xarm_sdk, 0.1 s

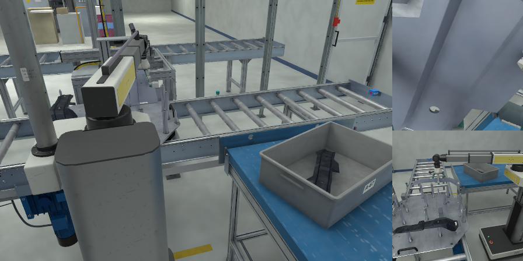R 860 -186 332, 0 7 -100, -9 -99 -7, 142, tips 0 -85 144, 69 40 147, -75 44 142. Camera -822 -36 890, 85 -24 -47, -28 -96 0
arm.set_servo_cartesian([859.8, -185.7, 331.5, -176.0, 0.3, -4.9])
arm.set_gripper_position(850)
arm.move_thumb(0.0, -85.4, 143.8)
arm.move_index(68.5, 40.0, 146.5)
arm.move_middle(-74.9, 44.2, 142.4)

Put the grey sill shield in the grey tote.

arm.set_servo_cartesian([846.2, -228.5, 331.4, -176.0, 0.3, -6.9])
arm.set_gripper_position(820)
arm.move_thumb(0.0, -71.4, 148.8)
arm.move_index(65.3, 29.9, 148.9)
arm.move_middle(-73.1, 36.4, 144.4)
